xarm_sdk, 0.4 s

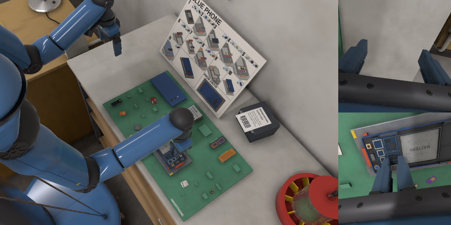R 466 -272 50, 0 0 -100, 7 100 0, 14. L 520 216 132, 1 0 -100, 0 100 0, 94. Base. Camera 125 -563 1069, 35 36 -86, 78 -63 6
right.set_servo_cartesian([465.7, -271.7, 49.6, -179.9, -0.1, 176.0])
right.set_gripper_position(128)
left.set_servo_cartesian([520.1, 215.5, 131.6, 179.9, 0.8, 180.0])
left.set_gripper_position(850)
base.move(0.0, 0.0, 0.0)

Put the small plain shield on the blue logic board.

right.set_servo_cartesian([465.6, -272.6, 42.4, -179.9, -0.1, 176.0])
right.set_gripper_position(88)
left.set_servo_cartesian([520.0, 215.5, 131.6, 179.9, 0.8, 180.0])
base.move(0.1, 0.0, 0.0)
